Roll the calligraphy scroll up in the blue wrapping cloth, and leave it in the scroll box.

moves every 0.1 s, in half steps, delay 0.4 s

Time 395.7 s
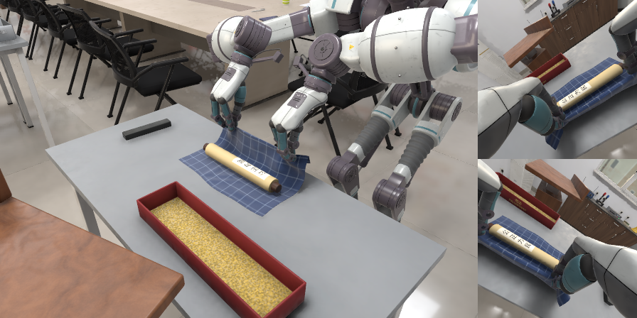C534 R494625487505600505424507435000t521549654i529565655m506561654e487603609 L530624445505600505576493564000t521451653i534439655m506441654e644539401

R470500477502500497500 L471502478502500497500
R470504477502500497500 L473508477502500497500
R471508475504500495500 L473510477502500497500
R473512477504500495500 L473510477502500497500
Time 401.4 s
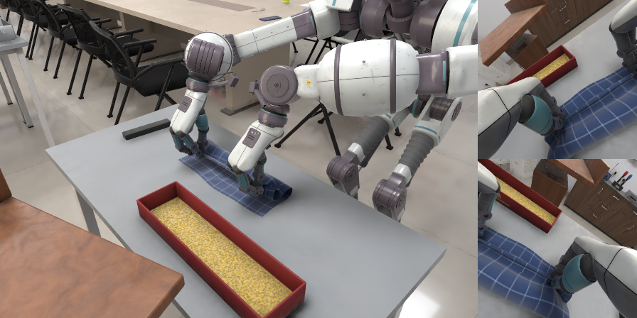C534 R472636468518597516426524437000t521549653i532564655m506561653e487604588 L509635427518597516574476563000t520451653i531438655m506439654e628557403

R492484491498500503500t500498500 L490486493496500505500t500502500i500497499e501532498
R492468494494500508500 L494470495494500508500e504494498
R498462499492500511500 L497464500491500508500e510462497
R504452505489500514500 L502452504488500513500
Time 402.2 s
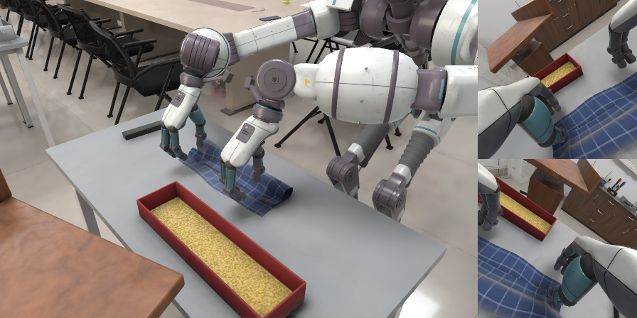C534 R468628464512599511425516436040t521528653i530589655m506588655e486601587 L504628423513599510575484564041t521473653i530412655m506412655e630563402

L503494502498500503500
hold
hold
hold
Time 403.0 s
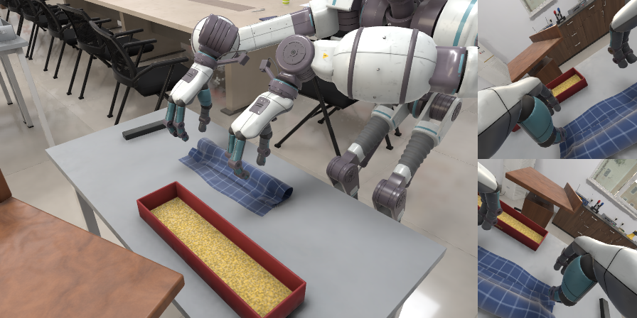C534 R470618467500600500424500435040t521528653i530589655m506588655e486601594 L507619425500600500576500565041t521473653i530412655m506412655e636559400

hold
Rt506502500i500505500m500501500
Rt534517498i501528499m500515503
Rt559542483i504555490m500552501
Rt557564462i507573470m500576488
Rt525573448i506555468m501570476
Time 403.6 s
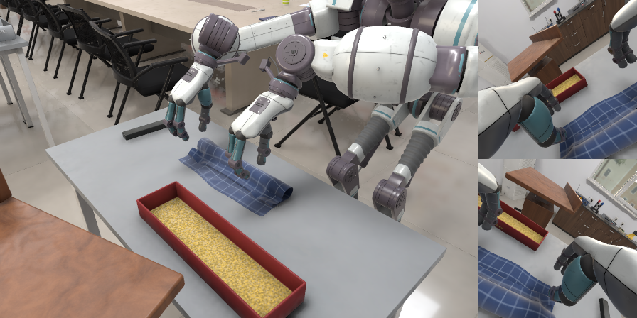C534 R470618467500600500424500435040t521528653i530589655m506588655e486600594 L507619426500600500576500565041t521473653i530412655m506412655e636559400

Rt490560455i503526480m501546472
Rt482535473i501510490
Rt491512491i501505495m500510490
Rt494503500
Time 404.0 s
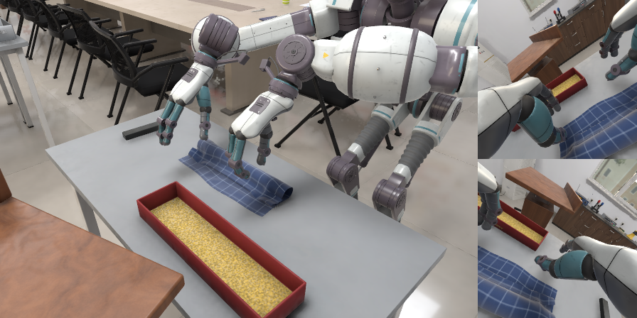C534 R470618467500600500424500435056t589580627i535659636m505655651e486600594 L507619426500600500576500565041t521473653i530412655m506412655e636559400

Rt498501500 Lt506497500i500495501m500499500
Rt497501500m500501499 Lt536480497i502472499m500485503
Rt498501499 Lt559456482i504445490m500457504
Rt499500500 Lt556435462i507426470m500424488
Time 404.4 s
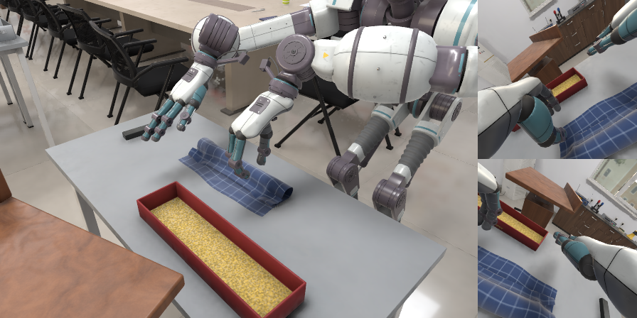C534 R470618467500600500424500435036t577626592i538677620m506688627e486600594 L507619426500600500576500565041t521473653i530412655m506412655e636559400

Rt499501500 Lt523427448i506444468m501428475
Lt492442455m501449470
Lt482469477i501490489
Lt489489492m500490490
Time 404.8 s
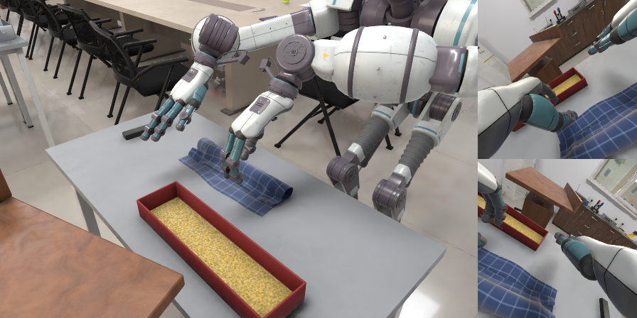C534 R470618467500600500424500435036t573628592i538677620m506690626e486600594 L507619426500600500576500565052t583431636i534353644m506363658e636559400

Lt493496498
R503504502498498503500e500496513 L503504502498504503500
R507510508494492505500 L511510506497508508500e520514493
R512516514490488507500 L518516509494512511500e534522488
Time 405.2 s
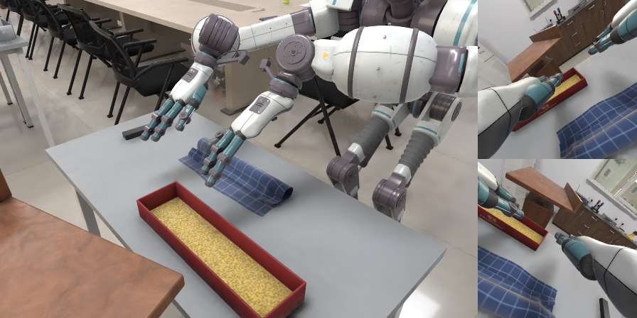C534 R470618467500600500424500435035t573628592i538677620m506690626e486600594 L507619426500600500576500565036t577374593i537324620m506312628e636559400

R514524518488486509500 L520522510492516514500
R517526521486484509500 L522524514491518516500
R519528522484482511500 L527528518492518517500
R522530524484480511500 L530528520492518517500e550506490
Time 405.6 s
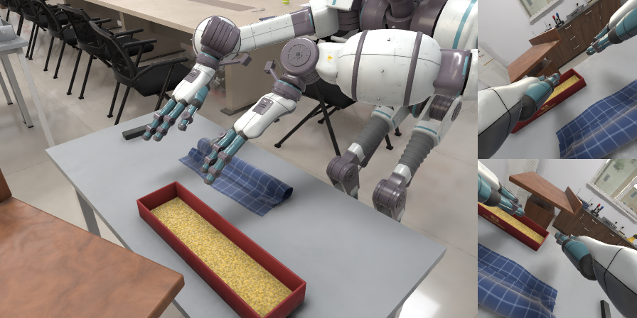C534 R471619468497600497426496433035t573628592i538677620m506690626e486600596 L508620426496600498579504562035t572372592i537323619m506311626e638560399

R525534527484482511500 L531530519492518517500e549500492
R525534529486484509500 L533530520493518515500e545506494
R524536531488484509500 L534536521493516512500e543510493
R523534530488484509500 L535534524493514512500e539510495
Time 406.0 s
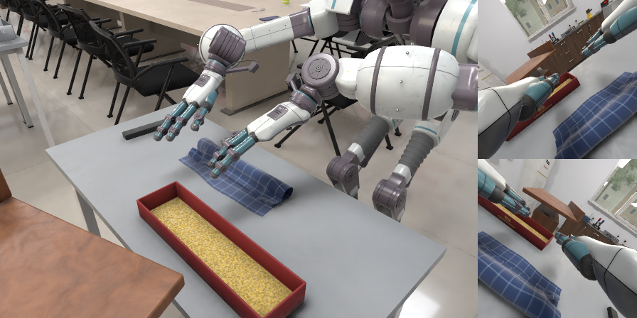C534 R474625472490598486436483425035t573628592i538677619m506690626e488605609 L513625429484598492585518550035t572372592i537323619m506311626e647565397

R528536529490486507500 L535534527494512511500e536512495
R531534529491490506500 L535532527497510508500e531504496
R531532529493492502500 L535532527498508506500e524504498
R531530529496494502500 L535530524499506504500e521504499
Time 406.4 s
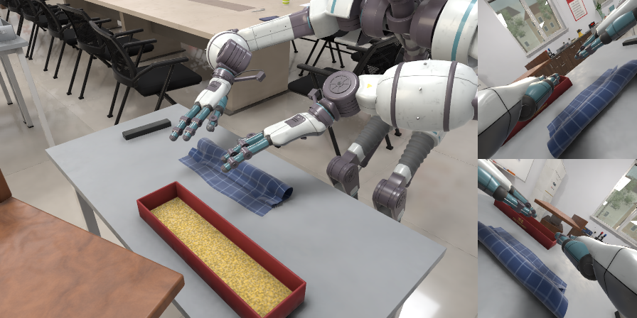C534 R480633478484595473450469419035t573628592i538677619m506690626e494609628 L520633435471595488588532536035t572372592i537323619m506311626e659566395

R529528527 L533528523e513498500
R529528527 L532526524500502500500e506496499
R532524527 L529522525e506502499
R530526523500500500500 L526526522e499506502
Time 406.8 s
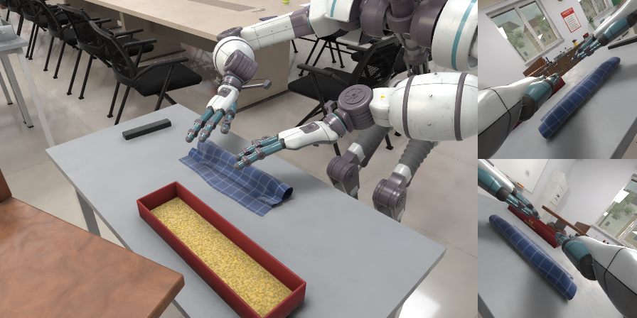C534 R487639484483593467456463418035t573628592i538677619m506690626e498610639 L528639440465593488588537529035t572372592i537323619m506311626e665568395

R519524515 L516524515e492492501
R511530508 L510530510e483494502
R506530505 L504530505
R503522502 L502522501500500500500
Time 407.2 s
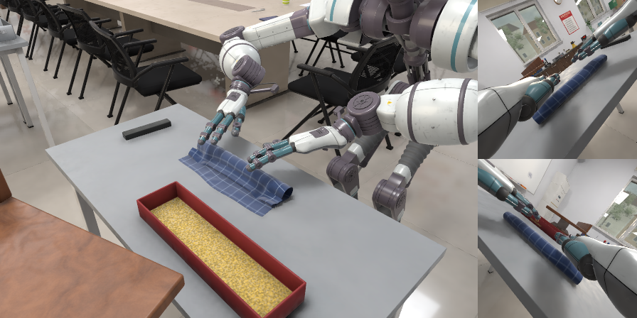C534 R493644490482593467456462418035t573628592i538677619m506690626e500611643 L533644445464593488588538529035t572372592i537323619m506311626e666568394

R502510501
hold
hold
hold
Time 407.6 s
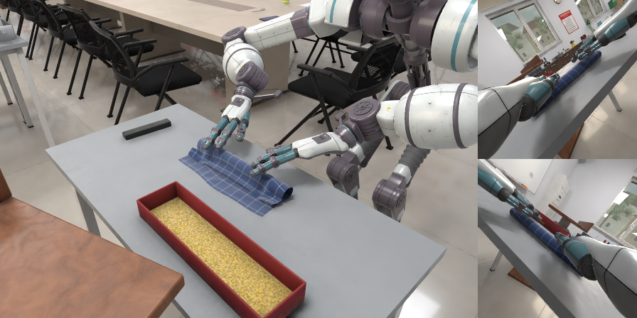C534 R495651491482593467456462418035t573628592i538677619m506690626e502613646 L535650447464593488588538529035t572372592i537323619m506311626e664569394

hold
hold
R498500499
hold
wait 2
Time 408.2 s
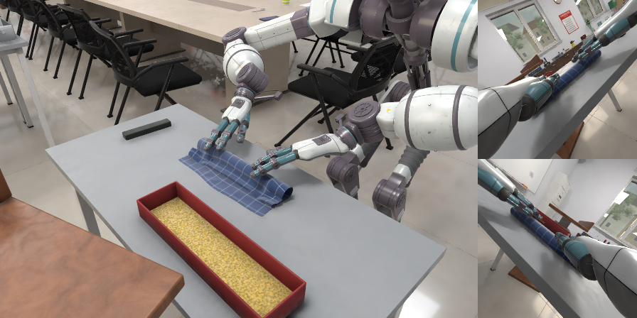C534 R495651491482593467456462418035t573628592i538677619m506690626e502613646 L535650447464593488588538529035t572372592i537323619m506311626e664569394

R502508501 L500508500
R502514501 L500516500
R501512498
R501504498 L500504500
R506500505 L506500505
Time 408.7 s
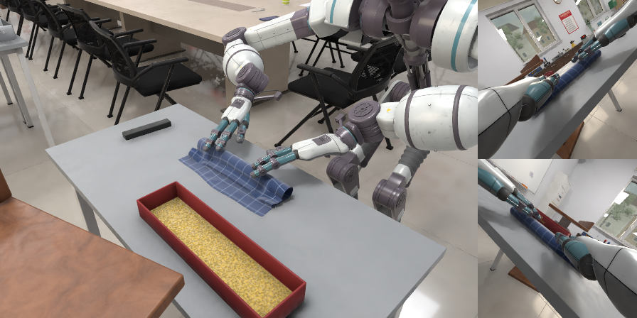C534 R495651491482593467456462418035t573628592i538677619m506690626e502613646 L535650447464593488588538529035t572372592i537323619m506311626e664569394

R512500511i500499501 L514498511
R515500514 L518498513i501501502
R518500513 L516500512
R515502514i500498502 L515500514e500494500
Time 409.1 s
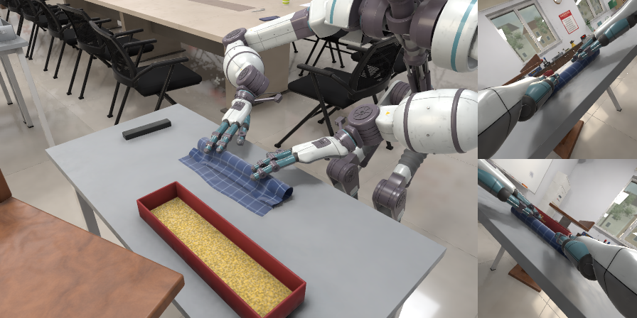C534 R495653492482593467456462418036t573628592i538678618m506690626e503614647 L536652447464593488588538529035t572372592i537322618m506311626e664570394

R515502514 L516502512e497486500
R515504514 L516502512e493484502
R516504512i500497503 L516502512e493486502
R516504512 L515502514i499501501
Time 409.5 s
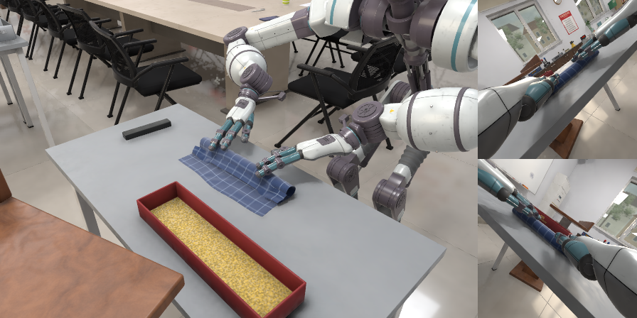C534 R499652495482592466456462418036t573628592i538678618m506690626e504614649 L539652450464592488588538529035t572372592i538322619m506311626e666570394

R513506512i500497504 L513502512
R513504512 L515502514i499500500
R513500512i500497504 L515500514i500499499
R513500512e501486508 L515500514
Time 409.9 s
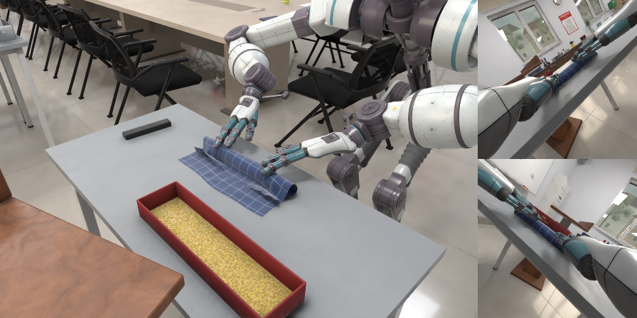C534 R502653497482592466457461419035t573628592i537678618m506690626e505613652 L543652453464592488588538529035t572372592i538323620m506311626e665568394

R516502512 L516500515
R516502512m500498502 L516500515
R516502512i500501499m500498503 L516502512m500501502
R516500512i500502498m501497504 L516502512
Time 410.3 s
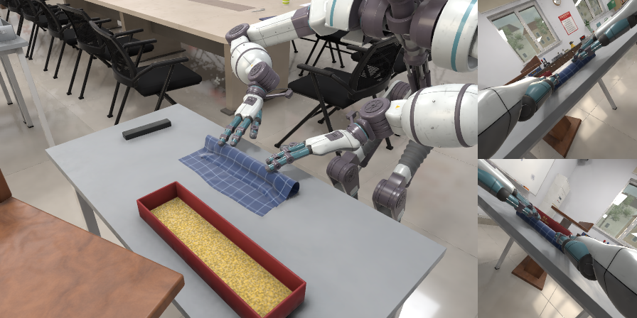C534 R505653500482592466457461419035t573628592i538676621m506691624e506611655 L546652456464592488588538529036t572372592i537322620m506310625e666568394

R516502512i500502498m501496505 L516502515m500502502
R513504512m501495505 L516504512m500503503
R513506512m501495505 L514504508
Rm501495505 L509502504m500502502
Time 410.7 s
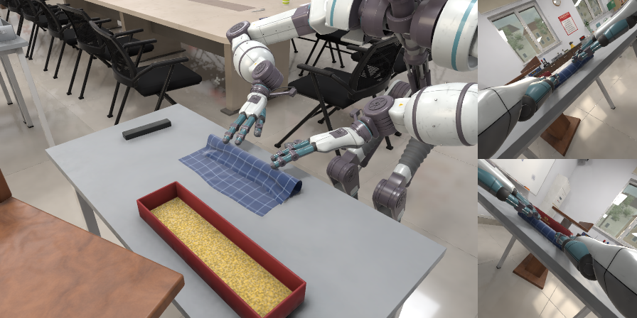C534 R508652503482592466456462419036t573628592i537676621m506692623e507610656 L549652458464592488588538529036t572372592i537322619m506309624e667569394

R502504501m501495505
Rm501495506
hold
Rm500495507
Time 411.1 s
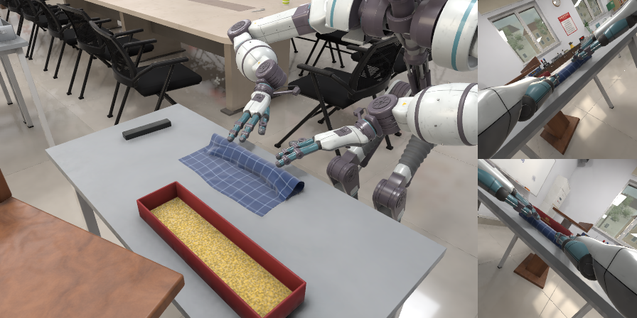C534 R511653505482592466457461419036t573628592i538677620m506691624e509609659 L553652461464592488588538529035t572372592i537322619m507311626e668570394

Rm500494507
hold
Lm499500500
R498504499
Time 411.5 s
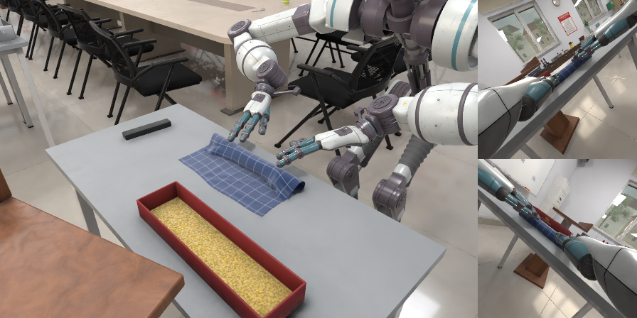C534 R511653505482592466457461419036t573628592i538677620m507691624e509609659 L553652461464592488588538529035t572372592i537322619m507311626e668570394

hold
hold
Lm500499500
hold
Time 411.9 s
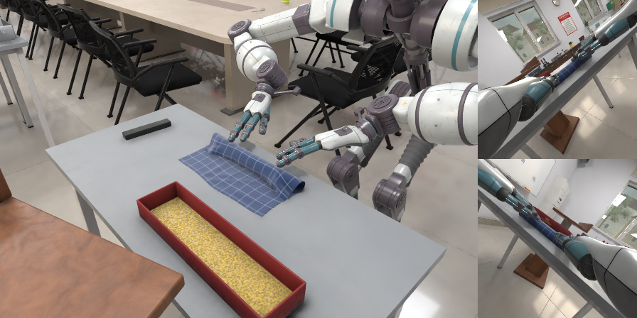C534 R511653505481592465457461419035t573628592i538677620m506689626e509609659 L553652461464593488588538529035t572372592i537322619m506311626e668570394

hold
Lm500501500
Rm500496504
Lm500500499
Lm500500499
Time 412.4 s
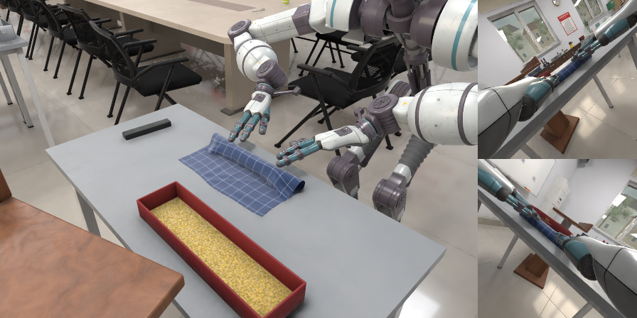C534 R511653505481592465457461419035t573628592i538677620m506689626e509609659 L553652461464593488588538529036t572372592i537322619m506310626e668570394

Lm500500498
Lm500500497
Rm500497504
Lm500497492
hold
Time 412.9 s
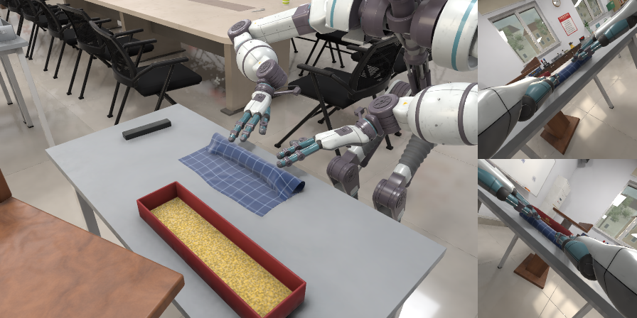C534 R512653505481592465457461419035t573628592i538677620m507689626e509609659 L553652461463592488588538529034t572372592i537322619m506312629e668570394

Lm500500501
R494502495 L495500496m500501503
R487500490 L487500490m500502504
R482500487m499496504 L484498488m500501503
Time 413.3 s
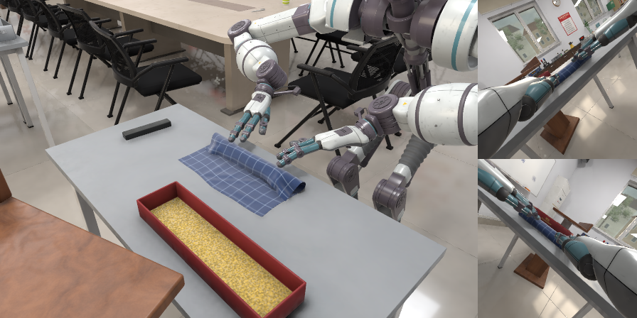C534 R511653505481592466457461419035t573628592i538677620m507690626e509609659 L553652461464592488588538529035t572372592i537322619m506312625e668570394

R481502485 L484498488
R482502484m499496504 L482500487m500500501
R484504485502500497500 L482502487
R482506487 L482504487m500501501
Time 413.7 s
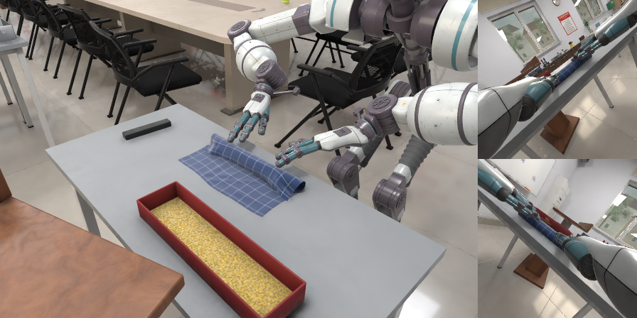C534 R511652505481592466457461419035t573628592i538677620m507690626e508609658 L552652460464593488588538529035t572372592i537322619m506311624e668570394

R481506488 L484504488
R481506488m500495506 L484504485m500502503
R482508487 L484504485
R484504488m499494507 L484504488m501503504
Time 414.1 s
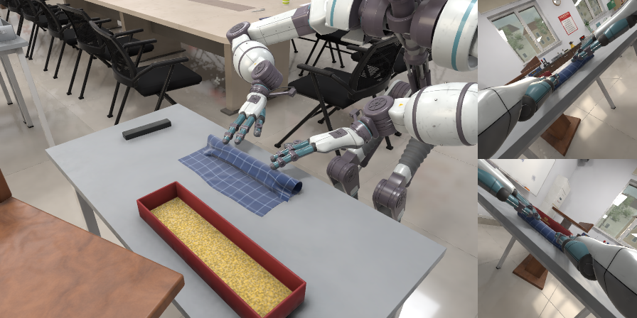C534 R507652501482592466457461419036t573628592i538677620m506691624e507611655 L548652457464592488588538529036t572372592i537322619m506309624e666568394

R484502488e488498486 L486502489
R485500486m500494507 L484500488m501503503
R484502485 L485500486m501503503
R484504485i500499500 L482500487m500503503
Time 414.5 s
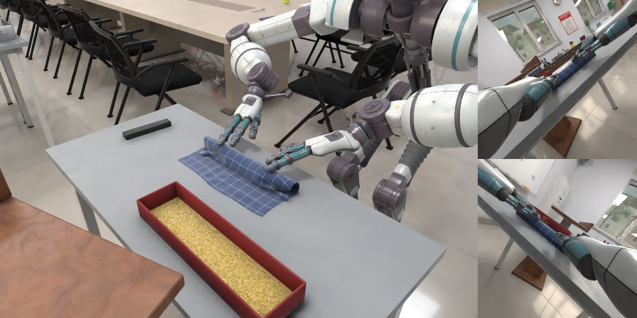C534 R503653498482592466457461419036t573628592i538677620m506691624e506612653 L544652454464592488588538529036t572372592i537322619m506309624e665568394

R484504485i500500499 L482500487
R484504485i500498501m500497502 L484502488i500501501m500501501
R485502486i500498502m500498501 L485504486m500499498
R484502488i500498503m501500500 L485504486i500502501m500498498
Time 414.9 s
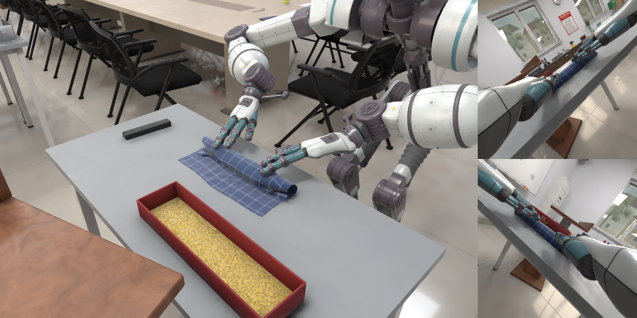C534 R500652496482592466457461419035t573628592i538678618m506688628e504613650 L541652451464592488588538529035t572372592i538322619m507311627e664567395

R482504487m501501499 L484504488
R484506488i500497504m500503497 L484504488i500503503
R485504486m500503497 L484506488
R485506486 L486506489
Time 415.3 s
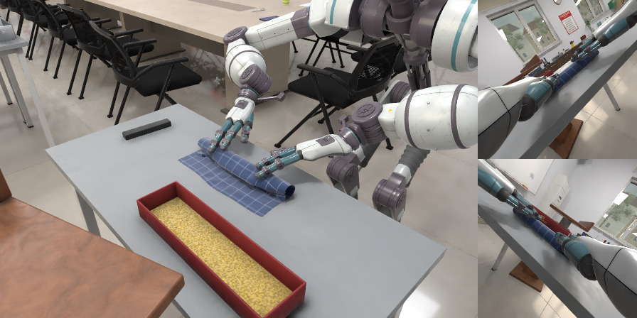C534 R497653493482592466457462418033t573628592i538678617m506685630e504614648 L538652449464592488588538529035t572372592i537321618m507312628e663567395

R484506488i499497504m500501499 L486506489i500503504
R490506493 L490506493
R495504496 L495504496i500503504
hold
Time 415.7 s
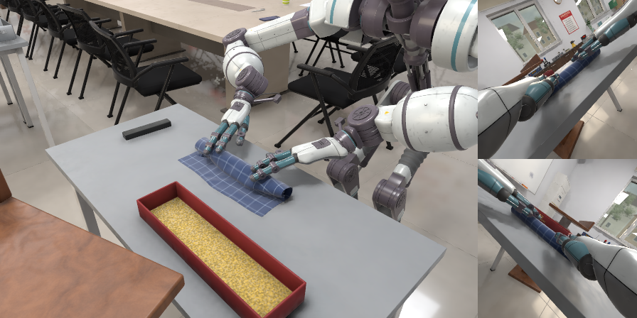C534 R494653490483592466457462418035t573628592i538678618m506688627e503615646 L535653446464592488588538529036t572372592i537322618m507310626e662566395

hold
Ri500497503 Li501503504
hold
hold
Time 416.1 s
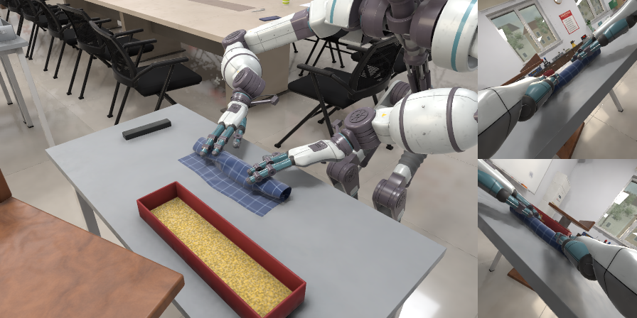C534 R492653489483592466457462418035t573628592i537678619m506689626e502616644 L533653445463592488588538529035t572372592i537322619m507311626e661566395

hold
hold
Li500504503
hold
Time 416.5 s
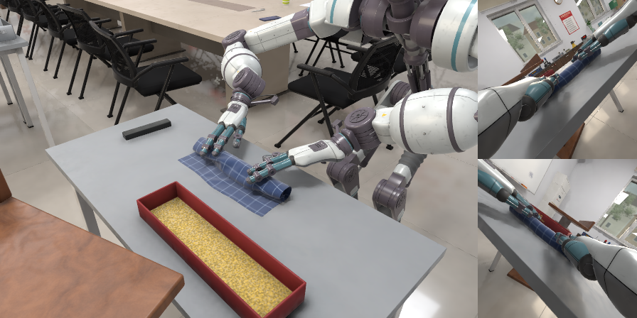C534 R492653489482592466457462418035t573628592i538677620m506689626e502616644 L533653444463592488588539529035t572372592i538322619m507311626e661567395

R494506498 L495504496
R489508494 L490506493
R486508492i499498502 L489506492i500502503
R487510490 L487508490
R487510490e494498488 L487508490
R487510490 L489510492
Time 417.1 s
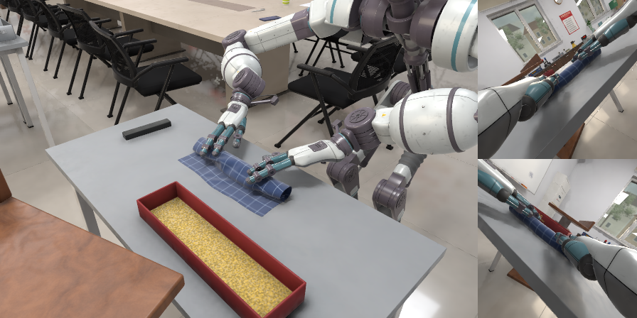C534 R491654488482592466457462418035t573628592i538677619m506689626e502616644 L532653444463592488588539529035t572372592i538324620m507311626e660566395

R487510490i499497505 L489510492
R487510490 L487510490
R486512492 L487512490
R486514492i499494507 L489512492
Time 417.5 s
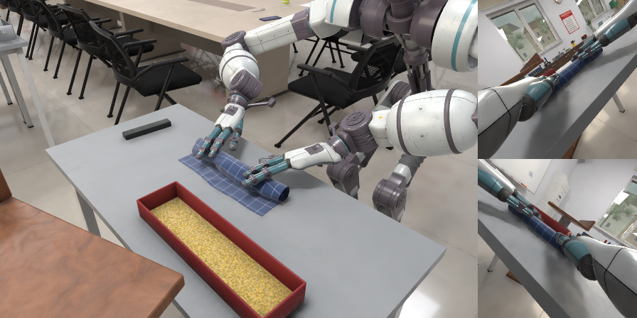C534 R489655486482592466457461418035t573628592i538678618m506689626e501616642 L529654442463592488588539529035t572372592i537322619m507311626e659567395

R487516490i499493508 L487510490i501504505
R487514490 L487510490
Ri500495505 L490510493
R496510499i500496504 Li501505506
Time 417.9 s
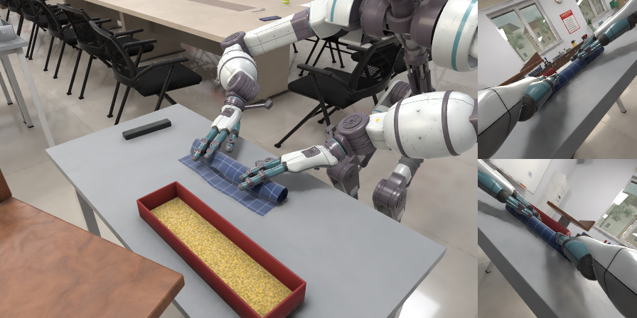C534 R486655484482592465457461419036t573628592i538680617m506689626e501617640 L527655440463592488587539529036t572372592i537322618m507311626e658567395

hold
hold
hold
Li501505506
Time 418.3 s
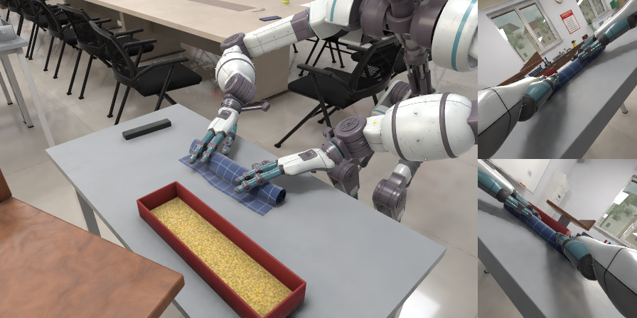C534 R485656482482592465457461419035t573628592i537677620m506689626e501617638 L525656438463592488587539529036t572372592i537322618m507311626e657567395

hold
R498502499t499500501 L498502499
R497494498 L498494499
R497484498t498500501i500498503 L498486499i500505505
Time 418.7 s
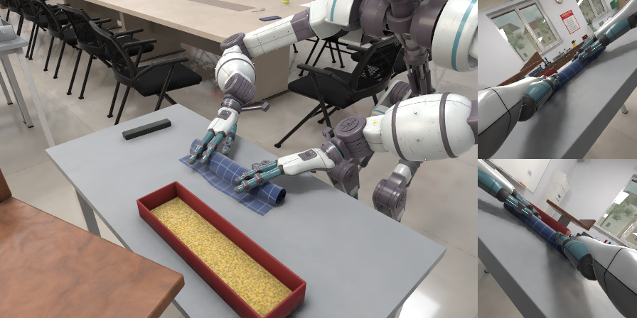C534 R484656483483592465457461419034t573628591i537677620m506689626e501617638 L525656438463592488587539529036t572372592i538322619m507311626e657567395

R498478499t500499500 L498480499
R503476502t500500499i501502498 L503476502i499500500
R510476507i500502497 L510474507i499496496
R516476512i500502497 L516476515i500496495
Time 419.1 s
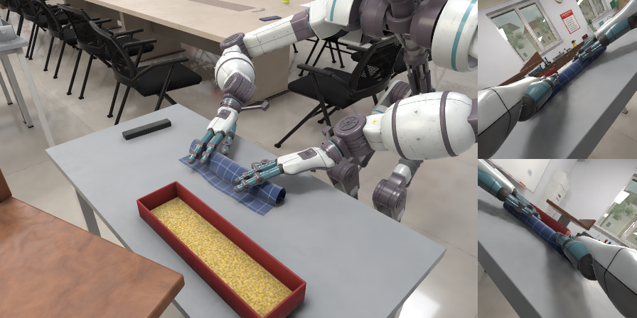C534 R484654482483593466456462418034t573628592i537675622m506689626e500617638 L525654438464592488588538529033t572372592i538326623m507311626e657565395

R524480518 L523478520
R527486521i500501499e503484520 L525484524
R527492523 L527492523
R526498525 L527498523
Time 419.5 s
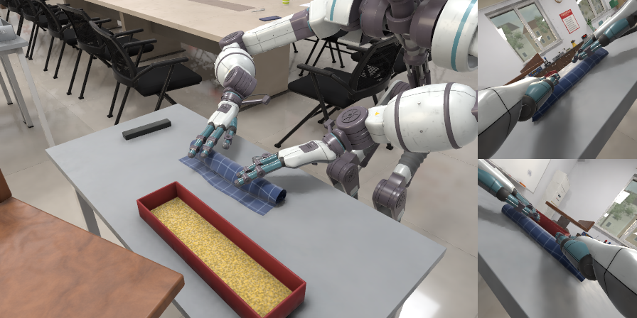C534 R486649484483593467456462418035t573628591i537676620m506689626e500615639 L527649439464593488588538529034t572372592i538324621m507311626e658562395

R526502525 L527502523
R526504522 L526504522
R525506519 L527506521
R522508517 L522508517
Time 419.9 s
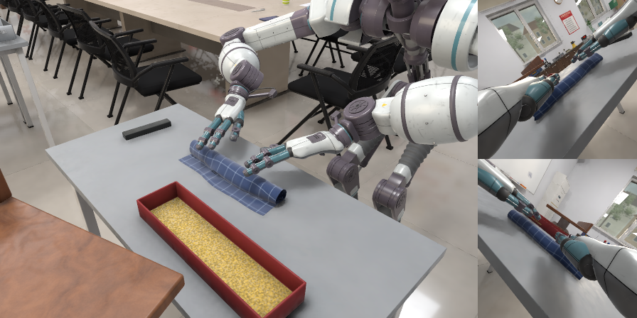C534 R491647488483593466456462418035t573628591i538677619m506689626e500612642 L532646444464593488588538529035t572372592i538323619m507311626e661561395

R516508515 L518510513
R512510511 L511512508
R510514507 L510514507
R505510504 L506510505
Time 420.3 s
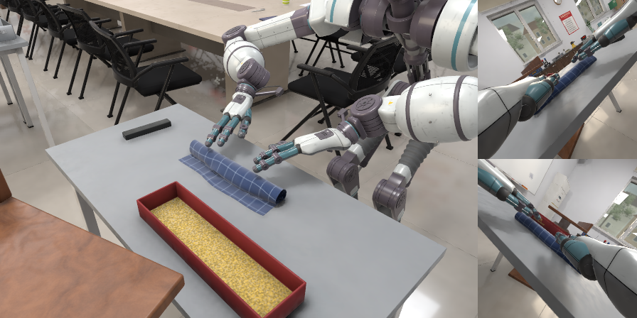C534 R497648493482593466456462418035t573628591i538677619m506689626e503611648 L538647449464593488588538529035t572372592i538323619m507311626e664563395

R502504501
hold
hold
R500510500 L498510499
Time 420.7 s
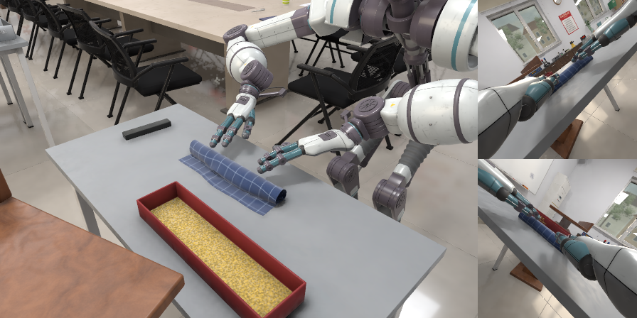C534 R499650495483593467456462418035t573628591i538677619m506689626e504612650 L540650451464593488588538529035t572372592i538323619m507311626e664564395

R500518500 L497518498
R494514495 L490514493
R488504489 L486502489
R485500486e491498486 L482498487
R482500487 L482498487
R482500487m500498503 L482500487
